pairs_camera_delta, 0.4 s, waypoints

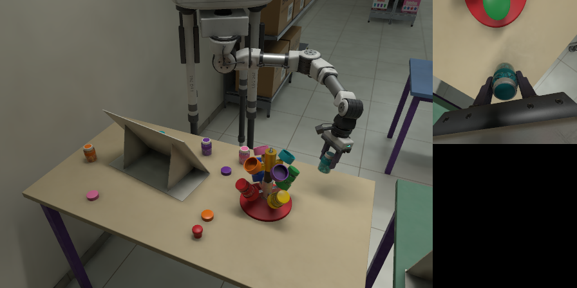R 421 65 1223, -17 83 52, -36 -55 76, 47. Base. Camera 926, -2 -81 -59

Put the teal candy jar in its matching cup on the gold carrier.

position x=-96 y=-68 z=-76 rotation rx=-7.6 ry=-10.7 rz=+16.2 grip=-10 | base forward=+0 left=+0 turn_left=+0.0
